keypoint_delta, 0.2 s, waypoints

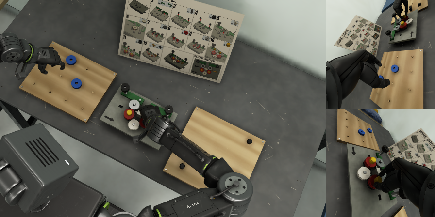R 40 1316 457, -1 100 2, -31 -2 95, 7, tips 13 26 104, 13 53 105, 6 38 53, -8 36 47, -18 35 43. L -279 1249 611, 0 100 0, -95 0 -31, 28, tips 12 -12 104, 12 -67 105, 5 -37 62, -8 -34 55, -18 -33 50. Base. Camera 1396, 7 93 36, 100 -8 0

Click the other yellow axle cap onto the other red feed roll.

R500501500501501496499500506t500496500i500503500m500500501r500499501l500500500 L502500499494499500502499502t500500500i500500500m500500500r500500499l501500499 B500500500
